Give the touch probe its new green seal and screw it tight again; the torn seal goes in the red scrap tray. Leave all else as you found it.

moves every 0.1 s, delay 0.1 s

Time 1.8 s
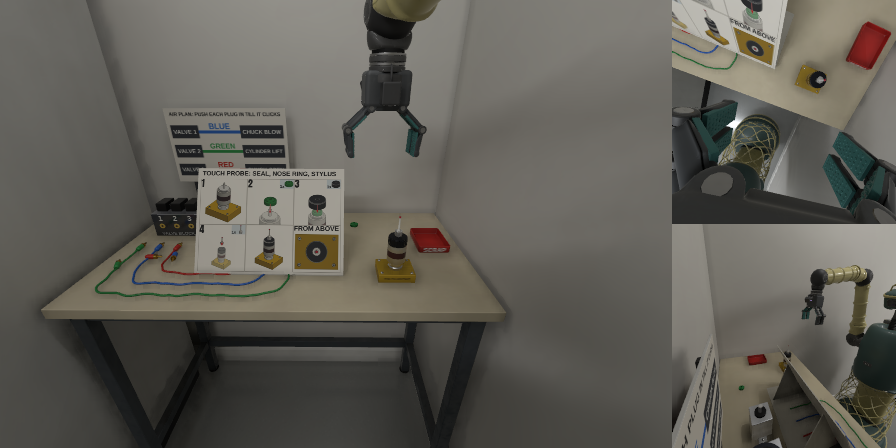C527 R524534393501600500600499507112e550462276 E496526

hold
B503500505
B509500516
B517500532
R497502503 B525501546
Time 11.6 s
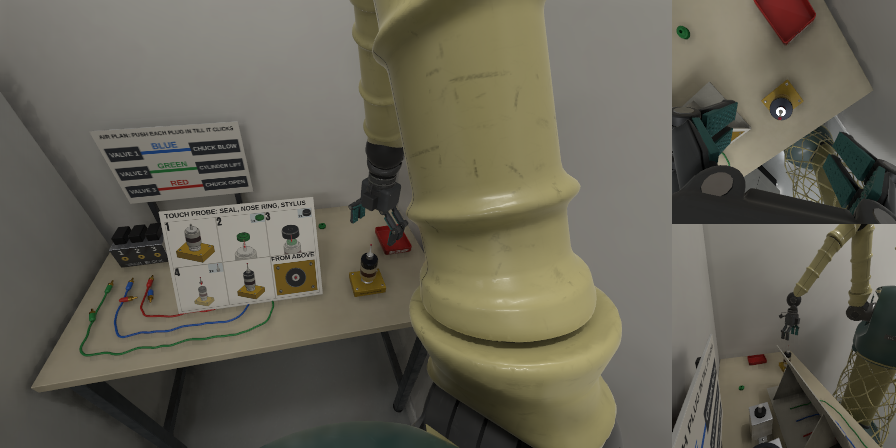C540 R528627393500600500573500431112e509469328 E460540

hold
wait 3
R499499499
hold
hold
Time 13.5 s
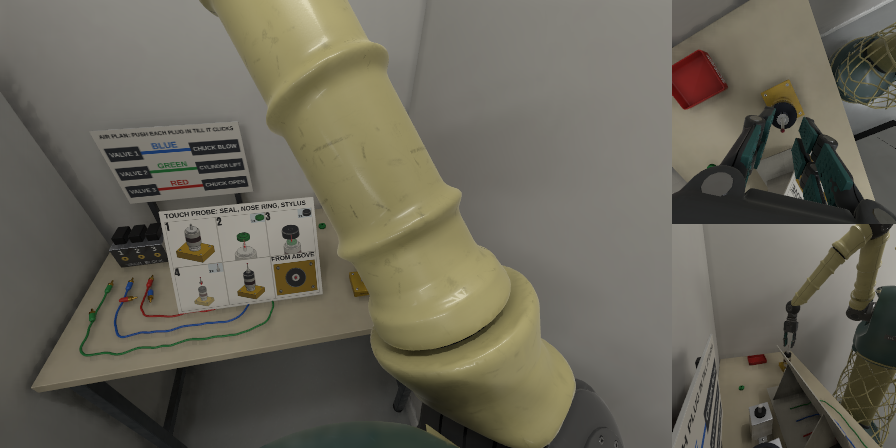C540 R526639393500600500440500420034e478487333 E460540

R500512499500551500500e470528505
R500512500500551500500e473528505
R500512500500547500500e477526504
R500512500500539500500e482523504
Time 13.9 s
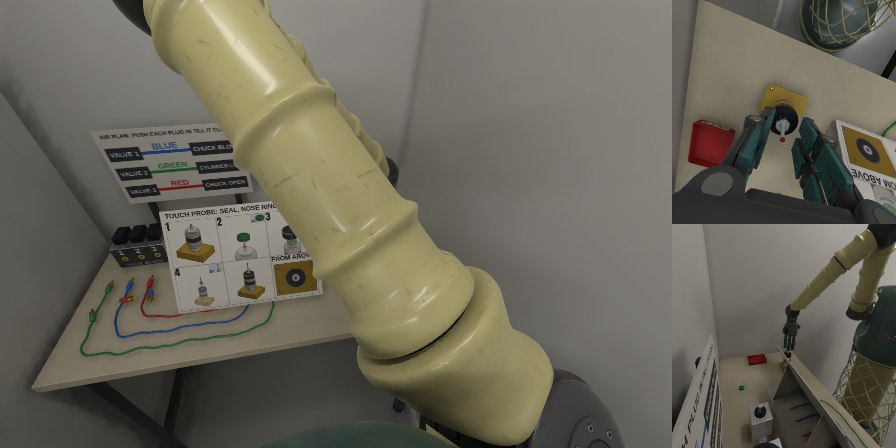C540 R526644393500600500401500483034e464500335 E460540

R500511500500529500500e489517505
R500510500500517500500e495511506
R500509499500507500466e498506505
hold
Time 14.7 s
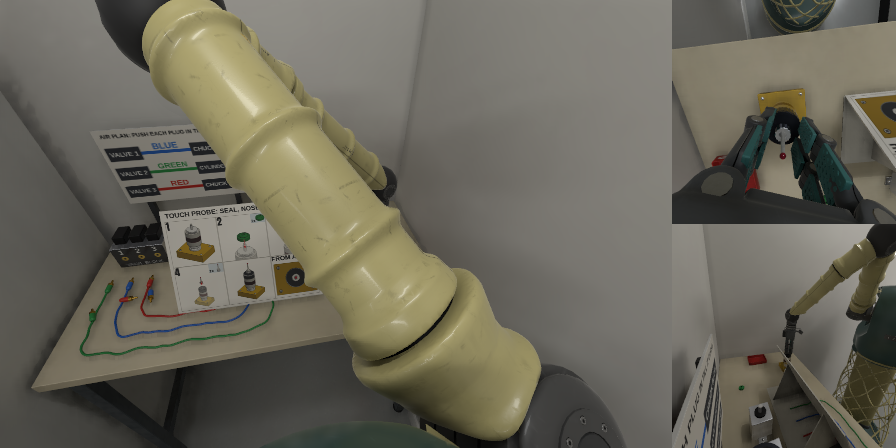C540 R526650393500600500402500521024e459508339 E460540

hold
hold
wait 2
R499500500500478500500
R500499500501456500500e518483503
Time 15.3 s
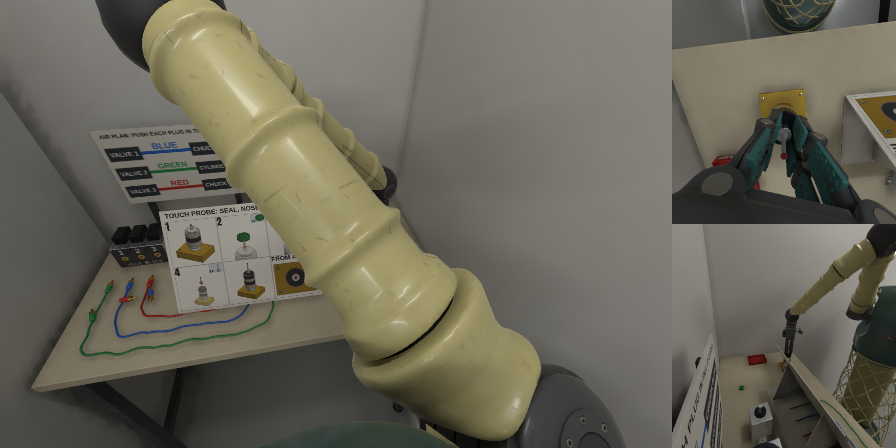C540 R526650393500600500402500521017e459508339 E460540

R500499500501447501500
R499499500500445501500
R499499500500446500500
R498499499500447500500e532478505
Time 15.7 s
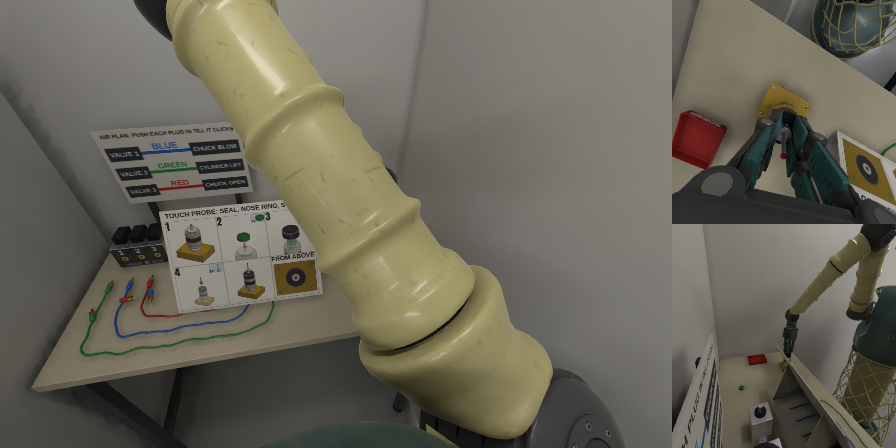C540 R527650393500600500413500451017e468500340 E460540

R498499499500447501500
R498499498500447501500
R499499498500447501500
R499499498500446500500e541482506
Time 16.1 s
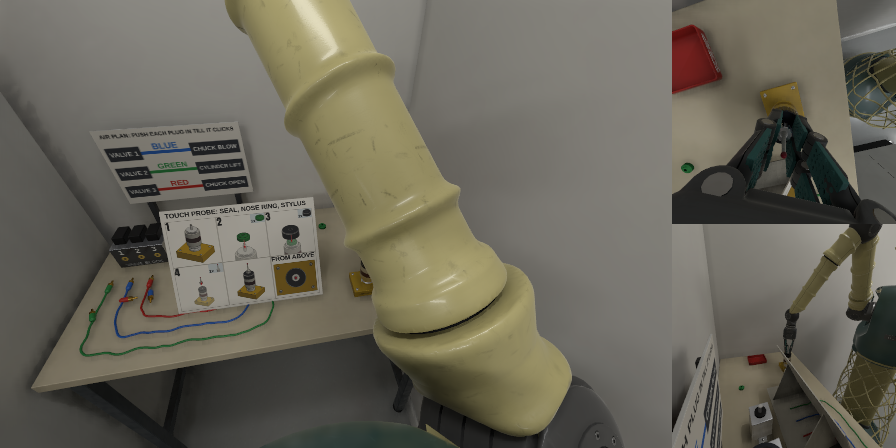C540 R527650393500600500474500404016e484491343 E460540

R499499497499447500500
R498499497499447501500
R499499497499447501500
R499499497499447501500
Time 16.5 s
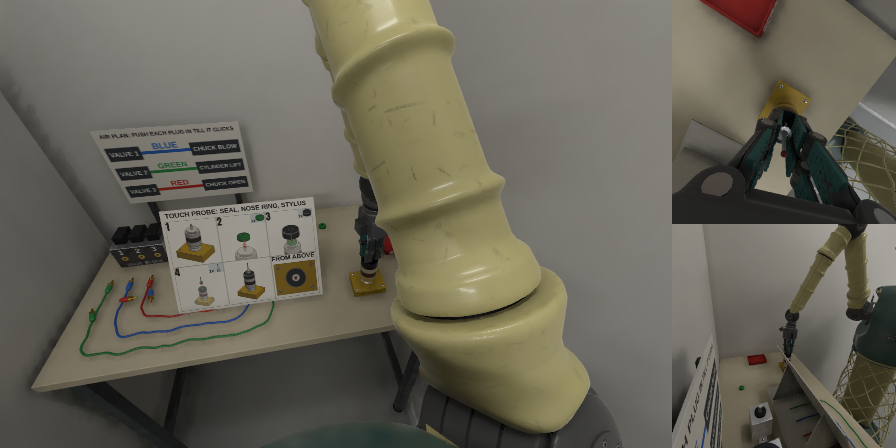C540 R527650393501600501551500414015e501484345 E460540

R499499497499447501500
R499499497500447501500
R499499497500447501500
R499499497499447500500
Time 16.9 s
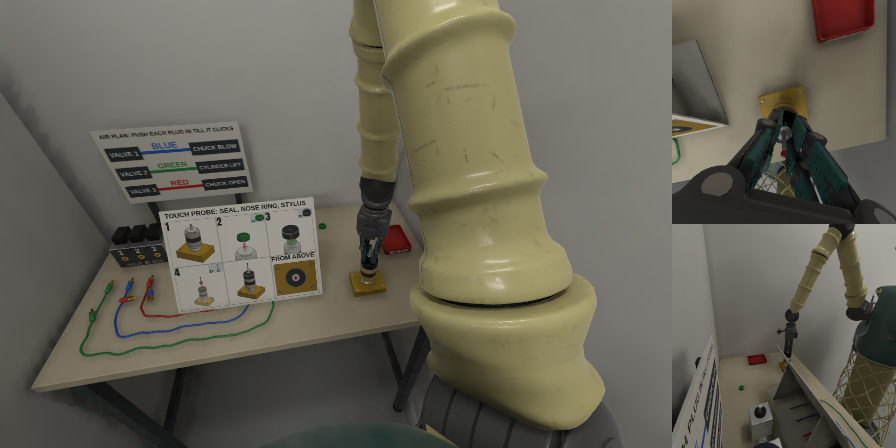C540 R527650393500600501597500477015e517480347 E460540

R499499497499447500500
R499499497500447500500
R499499497500447501500
R499499497499446501500
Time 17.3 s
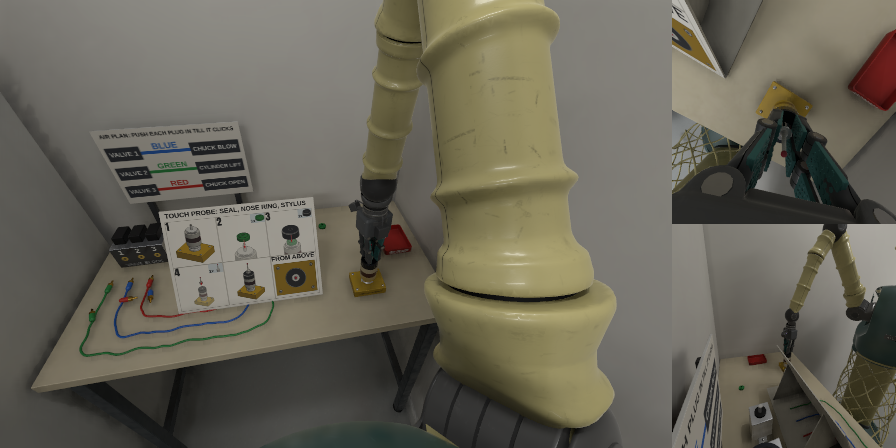C540 R526650393501600501585499552015e529479349 E460540

R499499497499446500500
R499499497500446500500
R499499497500446501500e531503502
R499499497499451501500
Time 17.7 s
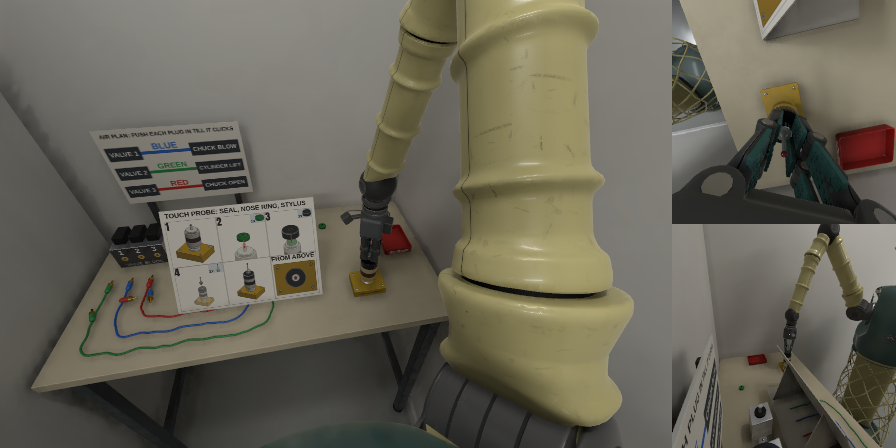C540 R526650394501600501521499598015e541480350 E460540

R499499497500469500500
hold
hold
R499499499500500500500
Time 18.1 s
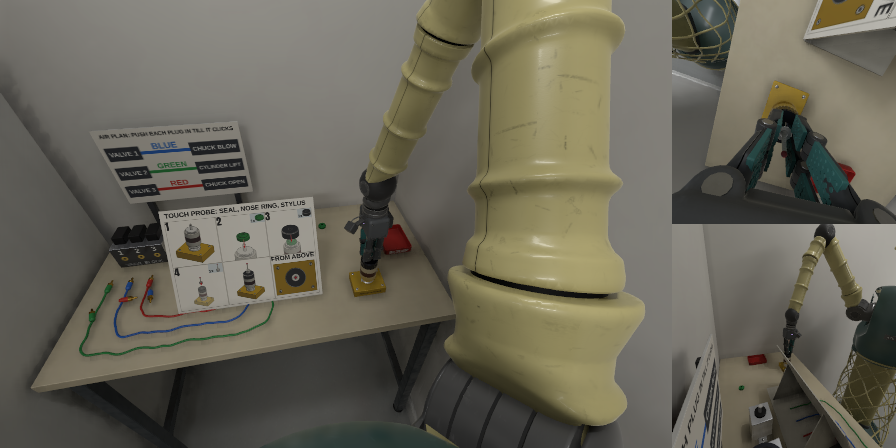C540 R526649394500600501474499597015e548481351 E460540

hold
hold
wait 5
R499499499500500500514
R499499498500501500500
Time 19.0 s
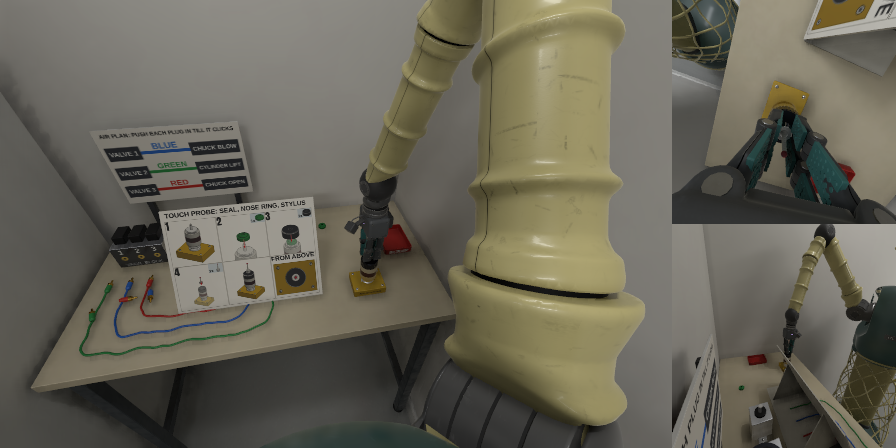C540 R526649394500600501474499597015e548481351 E460540

R499499497499506500500
R499500499499524500500
R500501501500542500500
R500501501500550500500
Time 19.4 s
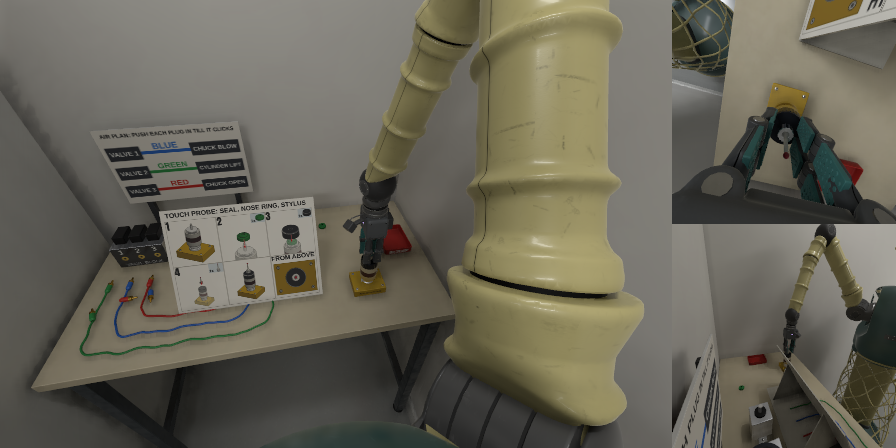C540 R526649393500600500490500599029e546480351 E460540

R500501501500552500500
R500500501500553500500
R500500500500552500500
R500500499500552500500
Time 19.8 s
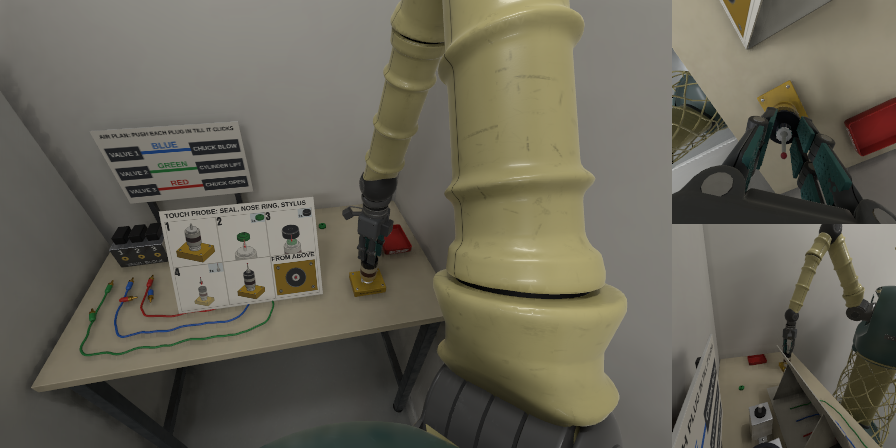C540 R526650394500600500563500578029e534480350 E460540

R500500499500552500500
R499500500500551500500
R500500500499552500500
R500499500499552500500
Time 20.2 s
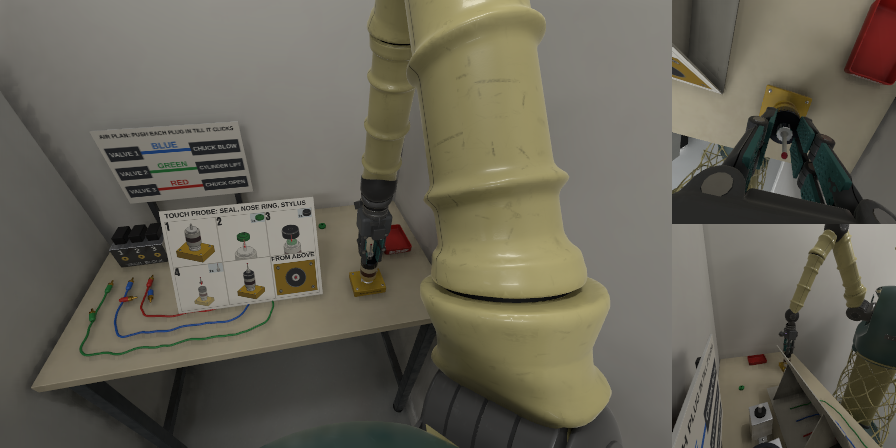C540 R526650394500600500599500510029e523480349 E460540

R499500500500551500500e465505495
R499500499500552500500
R499499499500552500500
R500499500500551500500
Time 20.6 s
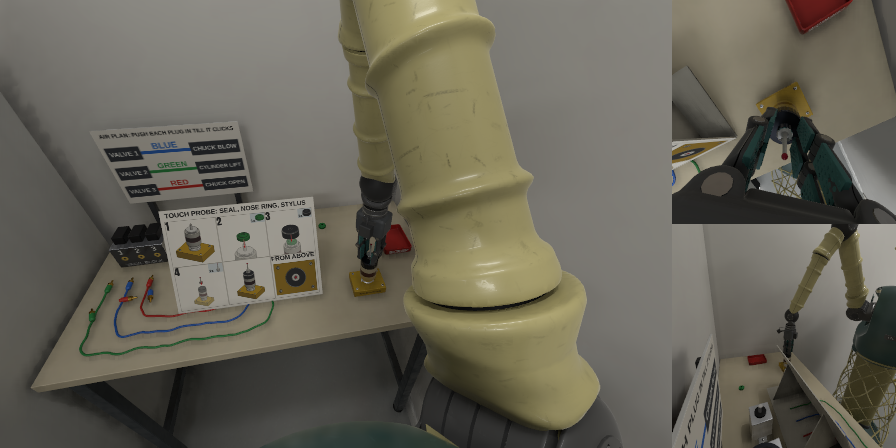C540 R526650394500600500577500436029e508482347 E460540

R500500500500551500500
R500500500500552500500
R500500499499552500500
R500500499499552500500
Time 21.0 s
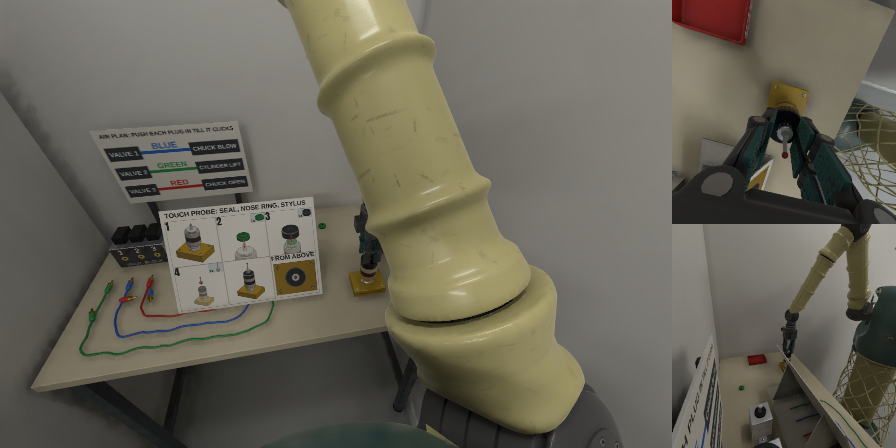C540 R526650394500600500509500400029e491488344 E460540

R500500500500551500500e459522493
R500500500500552500500
R499500499500552500500
R500500500500553500500
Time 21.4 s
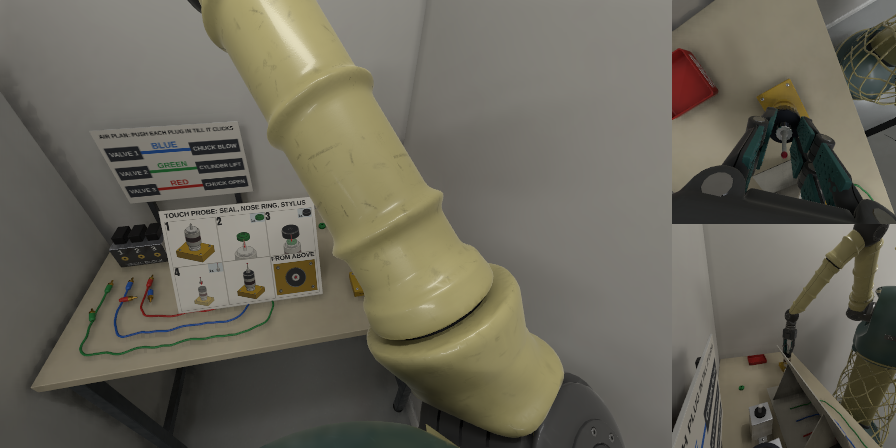C540 R526650394500600500436500423029e474497341 E460540

R501500500500553500500e471523495
R500500500500552500500
R499500499499549500470e477519495
R500500499500531500500
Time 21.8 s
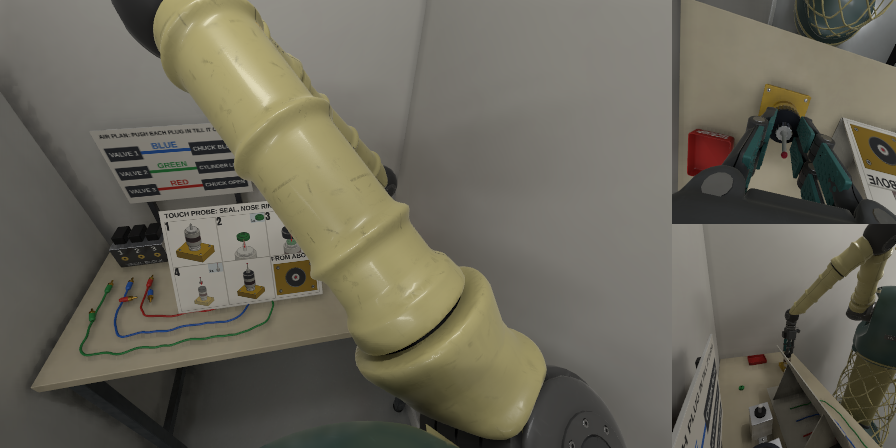C540 R526650394500600500400500492029e461506339 E460540

R500500499500512500500
hold
R499499500500497500500
R499499500500478500500
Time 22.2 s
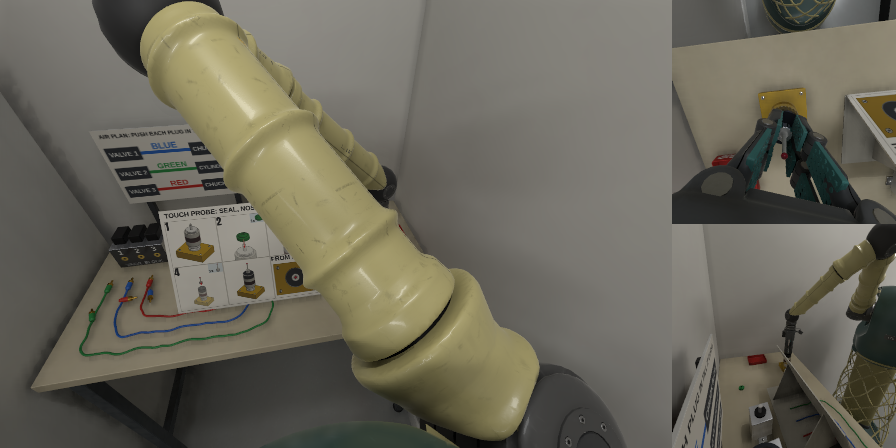C540 R526650393500600500402500521015e458509338 E460540

R499499500500458500500e517485504
R499499500500448500500
R499499500500446500500e525479504
R499499500500446500500
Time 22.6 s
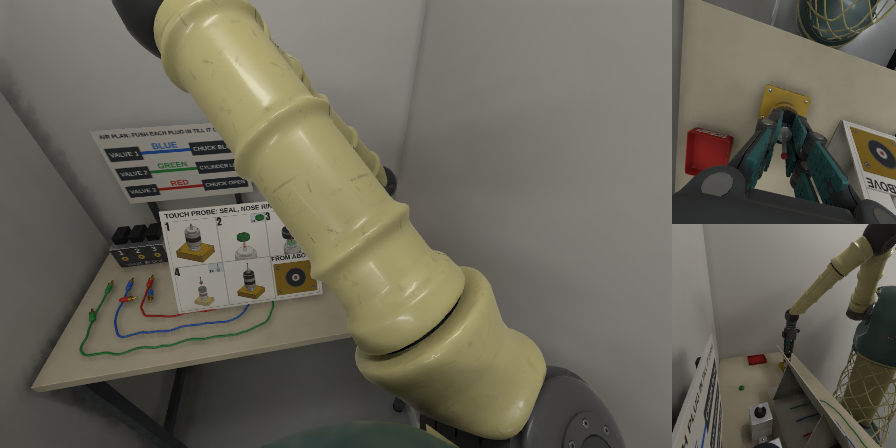C540 R526650394500600500405500470015e464504340 E460540

R499499500500446501500e532478506
R499499500500447501500
R499499500501446501500
R499499500500446501500
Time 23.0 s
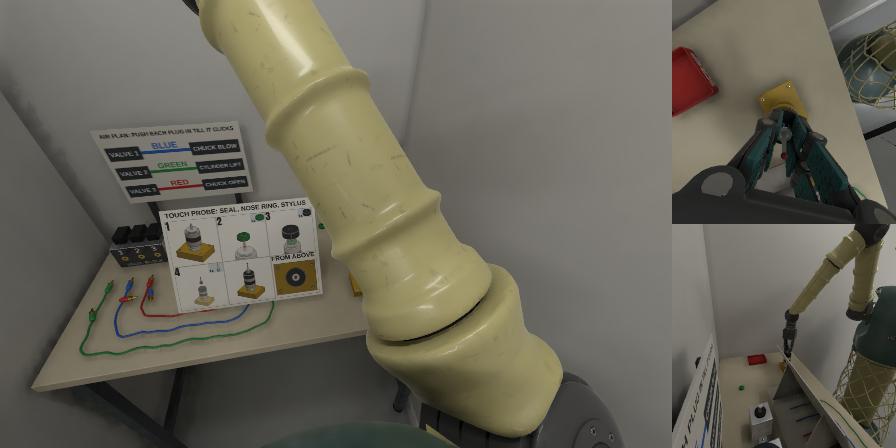C540 R526650394501600500455500411015e476495342 E460540

R499499500500446501500
R499499500500447501500e544481506
R499499500500447501500
R499499500500447501500
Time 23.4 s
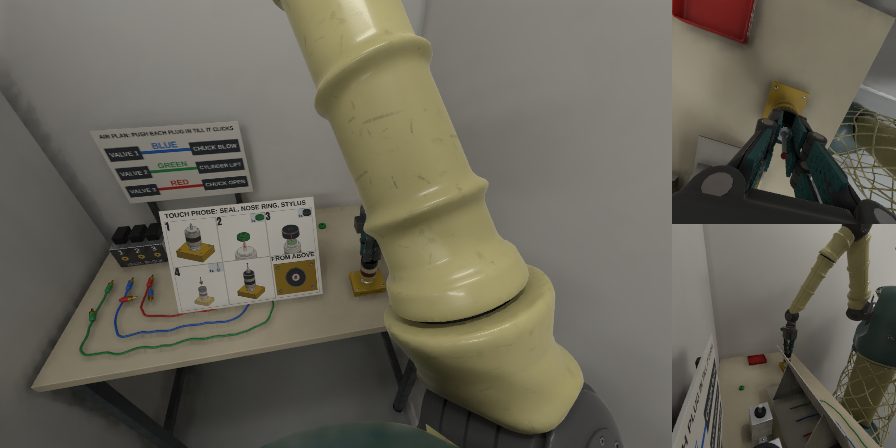C540 R526650394501600500533499406015e494486345 E460540

R499499500500447501500
R499499500500446501500
R499499500500447501500
R499499500500447501500
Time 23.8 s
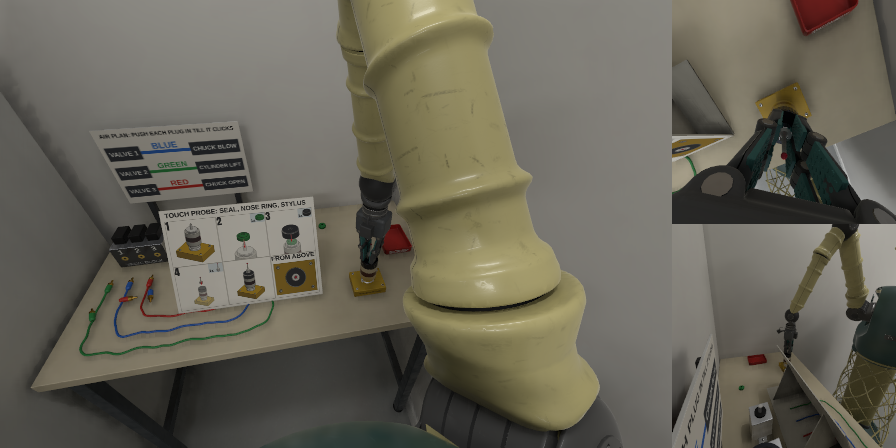C540 R526650394501600500591499458015e511482347 E460540

R499499500500447501500
R499499500500447501500
R499499500500447501500e529498504
R499499500500447501500
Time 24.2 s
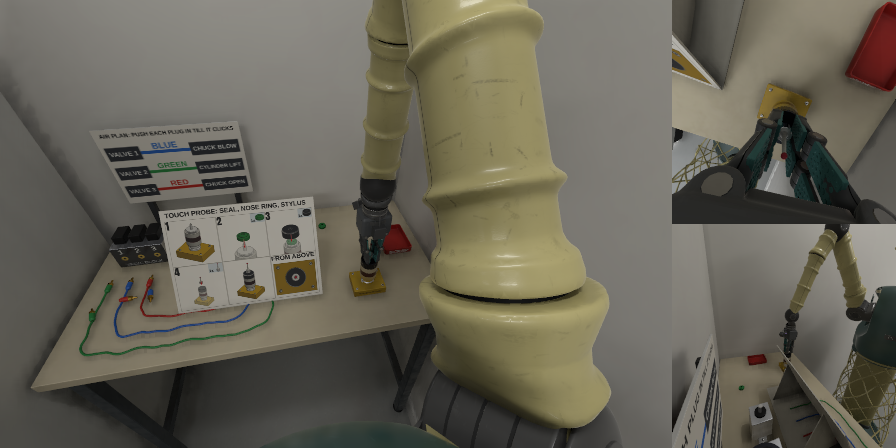C540 R526650394501600500593499536015e525480349 E460540

R499499500500447501500
R499499500500447501500
R500499500500448501500
R499498500500448501500
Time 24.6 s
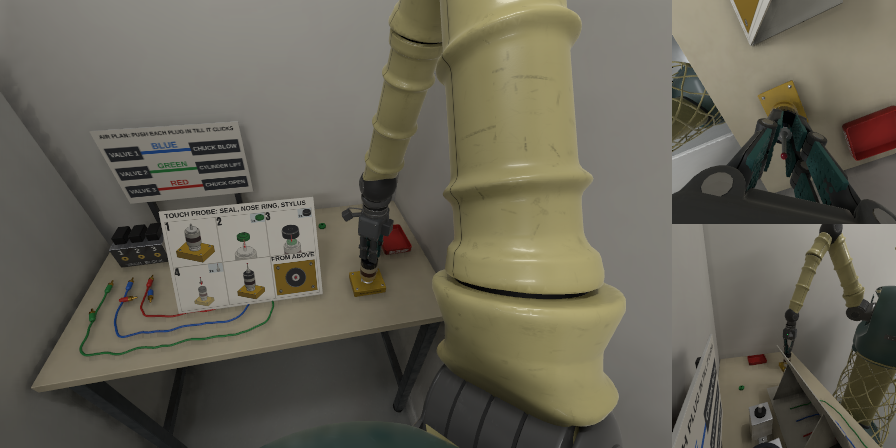C540 R526650394501600500539500592015e536480350 E460540

R499498500500450501500
R499498500500469501500
hold
R499498500500499500500
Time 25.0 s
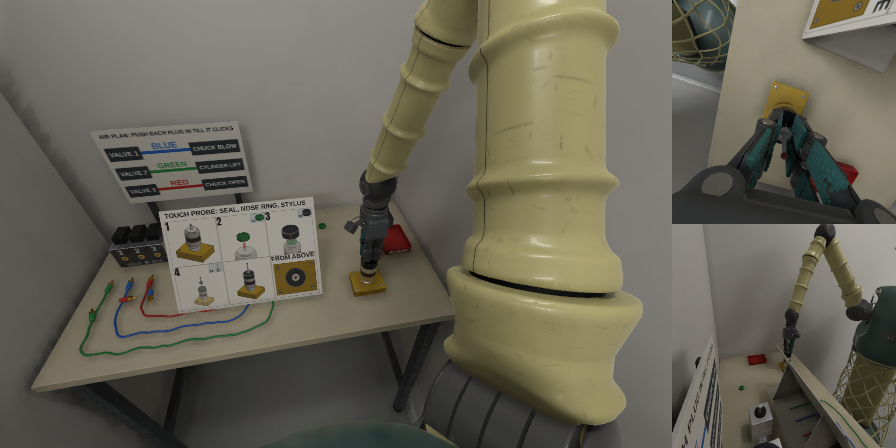C540 R526650394500600500475500597015e547481351 E460540

hold
R499499499500500500500
hold
hold
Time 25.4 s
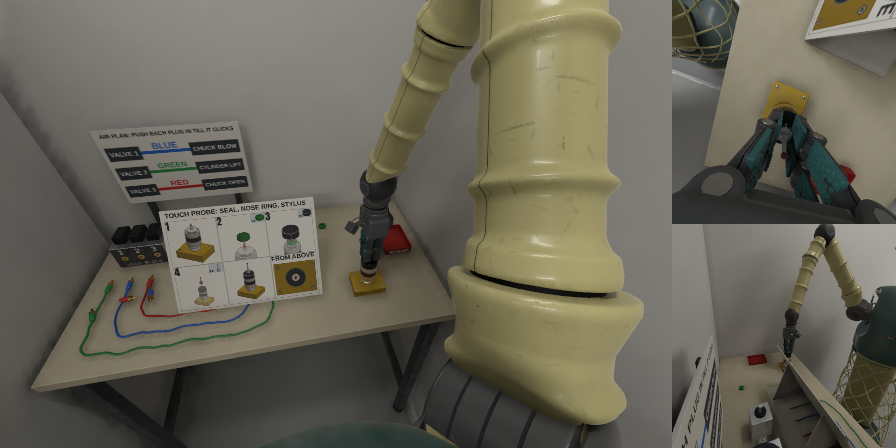C540 R526650394500600500473500596015e548481352 E460540

hold
hold
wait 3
R499499499500500500514
R499499500500501500500
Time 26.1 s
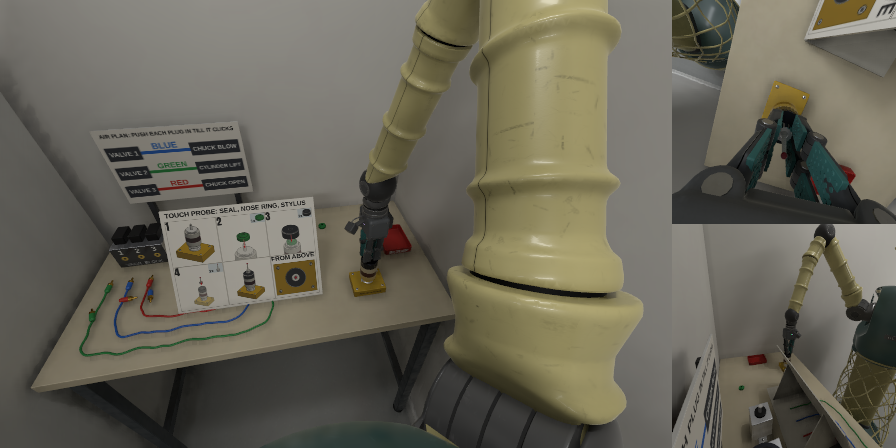C540 R526650394500600500473500596015e548481351 E460540

R499499500500507500500
R500499500500525500500
R500500499500542500500
R500500499500551500500
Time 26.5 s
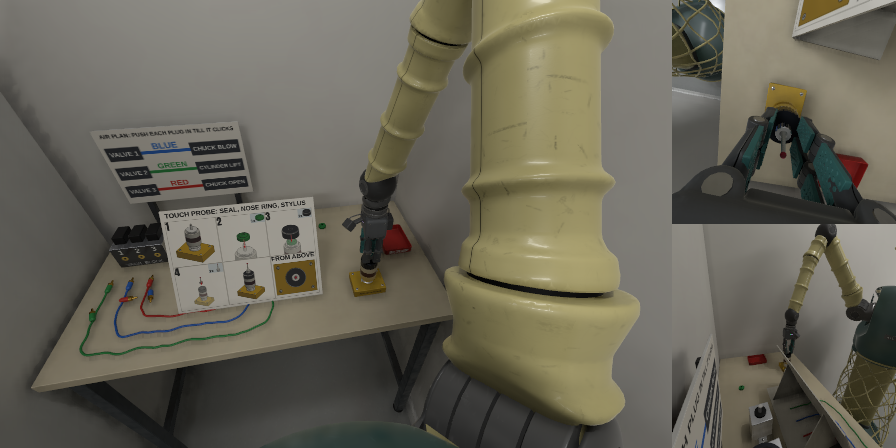C540 R526650394500600500499500600029e545481351 E460540

R500500499500552500500
R500499500500552500500
R500499500499552500500
R500500500499552500500
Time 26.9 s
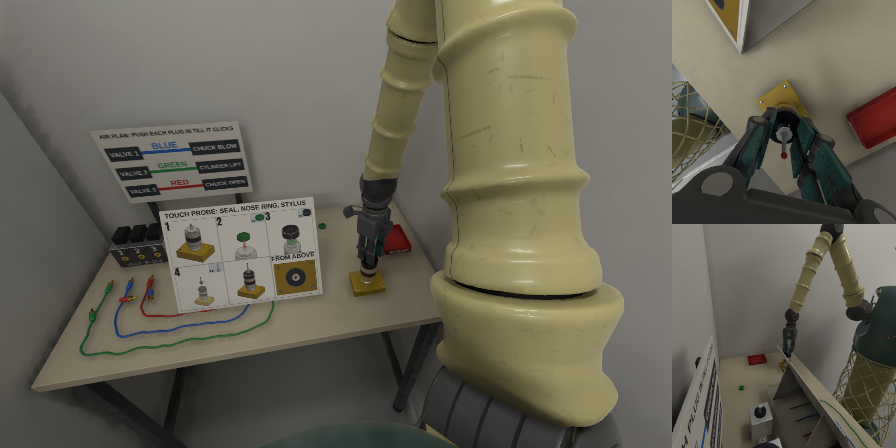C540 R526650394500600500570500571029e533480350 E460540

R499500499500551500500
R499500499500552500500
R500499499500552500500
R500499500500552500500
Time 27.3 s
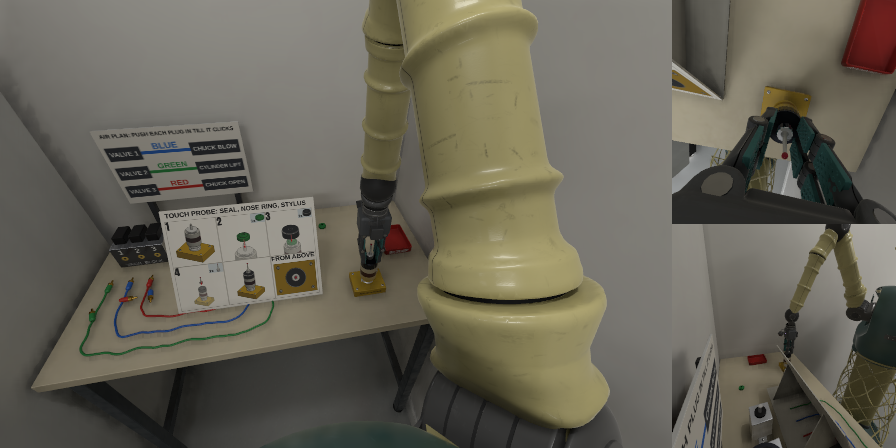C540 R526650394500600500600500500029e522480349 E460540

R500500500500552500500e464506496
R500500500500552500500
R499500499500551500500
R500499499499551500500
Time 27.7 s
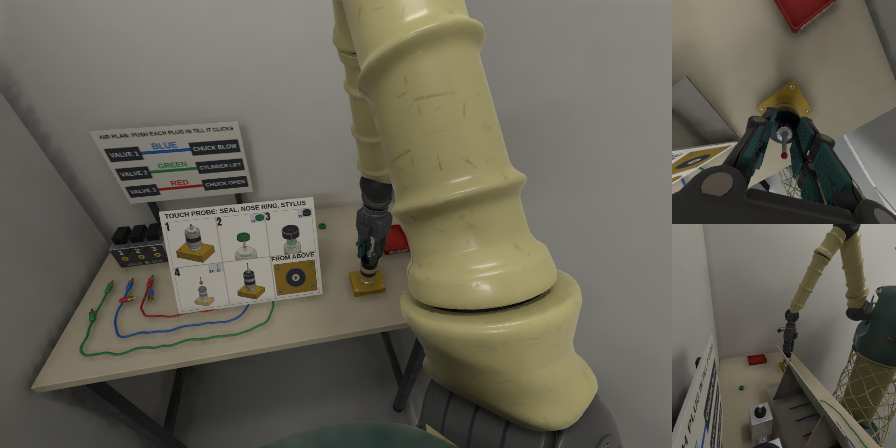C540 R526650394500600500570500429029e507483347 E460540

R500500500499551500500
R500500500500552500500
R499500500500552500500
R500500499500552500500e457521493
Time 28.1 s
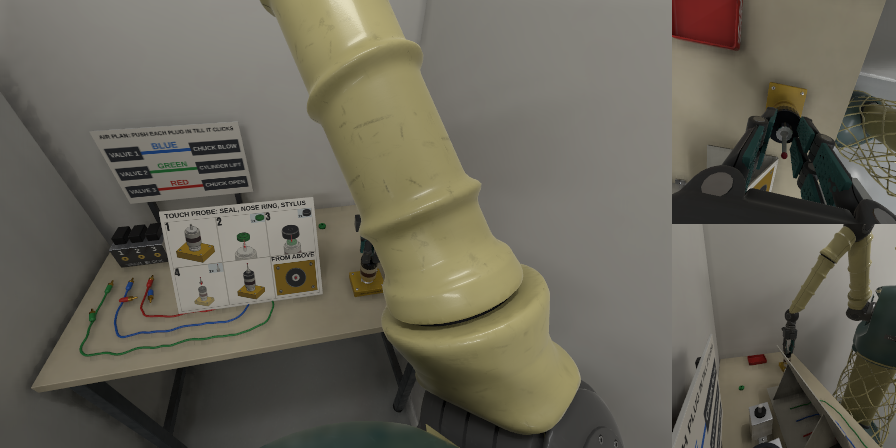C540 R526650393500600500499500400029e490488344 E460540

R500500499500552500500
R500500500500552500500
R500500500500552500500e467523494
R500500500500552500500
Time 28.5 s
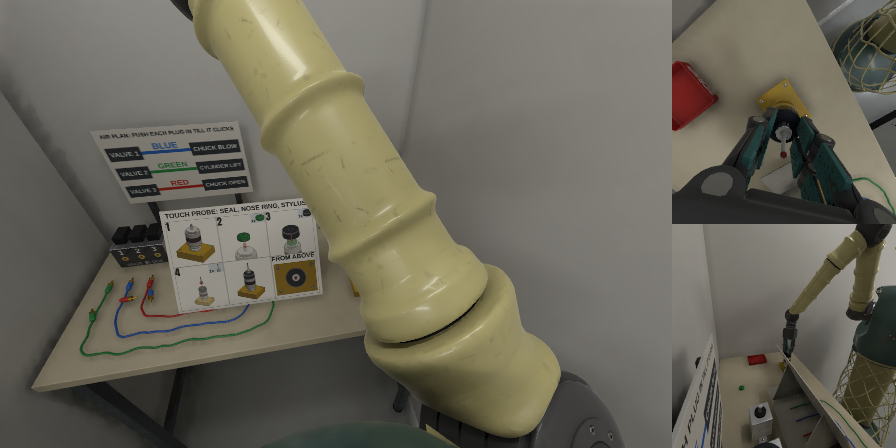C540 R526650394500600500428500430029e473497341 E460540

R500500500499551500500
R500500499499552500500e476521495
R500500499500548500470
R500500500500532500500
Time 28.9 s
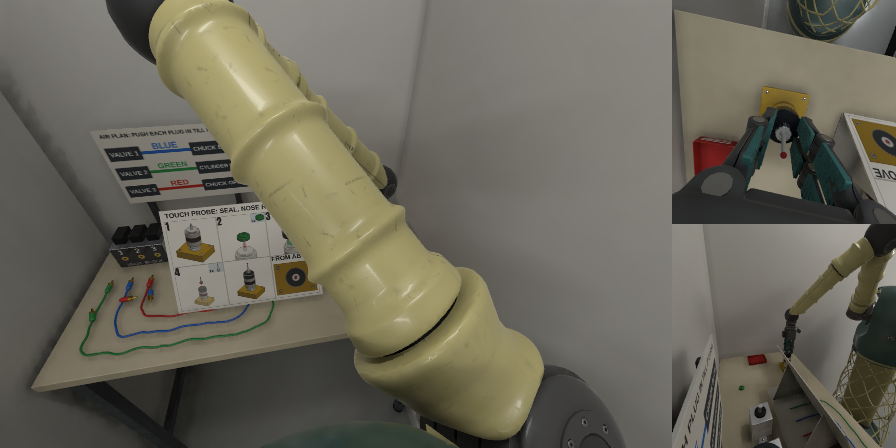C540 R526650393500600500400500501029e461506339 E460540

R500499500500513500500e494506499
hold
R499499500500496500500
R499499500500477500500
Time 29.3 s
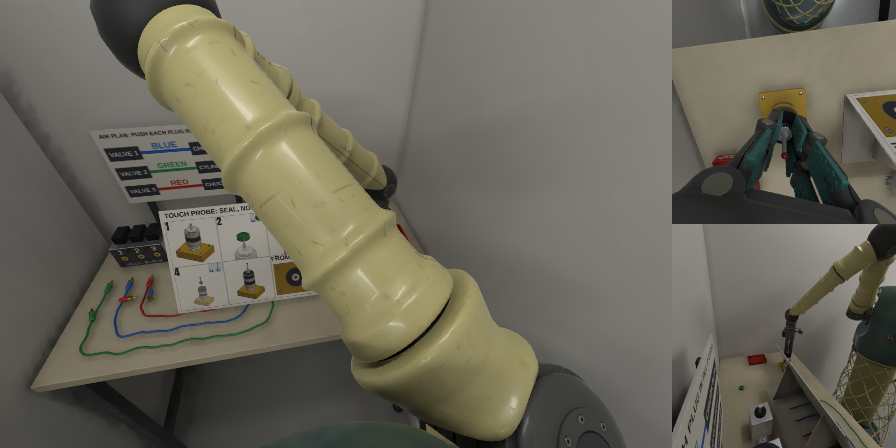C540 R526650393500600500402500520015e457510338 E460540

R499499500501458500500e516484503
R499499500501449500500
R499499500500447500500
R499499500500446500500e529478505
